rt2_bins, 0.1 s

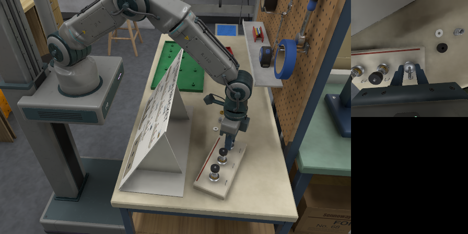R 615 -198 866, 0 0 -100, 36 93 0, 29. Base. Camera 504 -848 1546, -8 74 -66, 100 9 -1

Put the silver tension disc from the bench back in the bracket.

0 128 128 128 128 128 128 154 128 128 128
